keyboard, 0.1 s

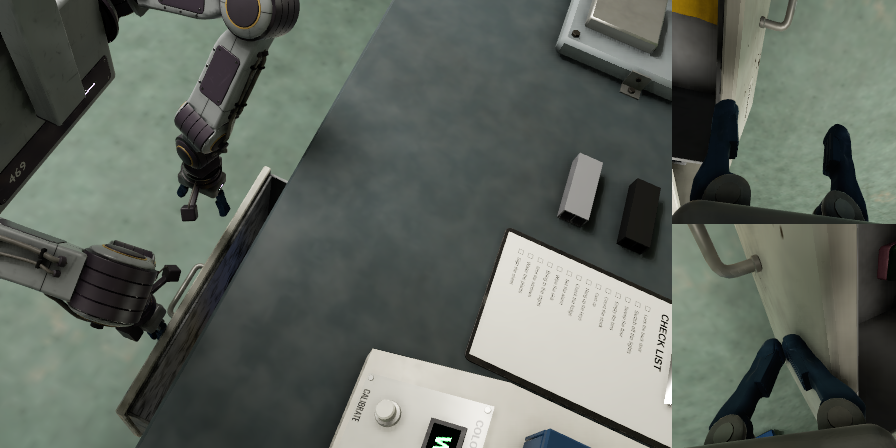R -158 1126 352, 30 95 -13, 87 -33 -37, 0. L -95 1028 583, 0 100 0, -92 0 40, 72. Base. Camera 1303, 13 87 47, 99 -15 0

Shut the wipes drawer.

R> d20 s9 k1 l2
